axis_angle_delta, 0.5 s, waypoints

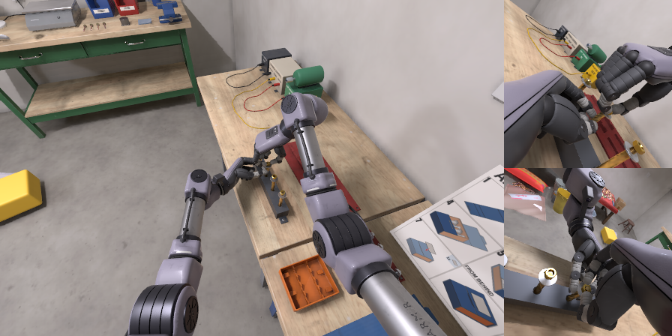R 662 -188 897, 0 0 -100, 22 98 0, 5, tips 15 29 108, 21 54 110, 5 43 74, -11 40 66, -27 38 60. L 661 -181 870, -24 -96 -16, -97 25 0, 3, tips 15 -39 124, 21 -57 125, 5 -57 125, -12 -43 56, -28 -41 51. Base. Head -16 52. Camera 233 -20 1457, 60 -17 -78, -27 -96 0

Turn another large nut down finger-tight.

right position: -0.2 -0.4 0.0; rotation: -0.01 0.01 -1.00 44.9; gripper: 0.0; thumb: 0.1 1.2 -0.4; index: -0.1 -0.9 -0.7; middle: 0.0 0.0 -0.5; ring: 0.0 0.0 -0.5; little: 0.0 0.0 -0.3
left position: -0.2 -0.3 0.0; rotation: -0.30 -0.46 -0.84 0.1; gripper: 0.0; thumb: 0.3 -1.3 -0.5; index: -0.1 1.2 -0.5; middle: 0.0 0.5 -0.1; ring: 0.0 0.0 0.0; little: 0.0 0.0 0.0
base: 0.0 0.0 0.0
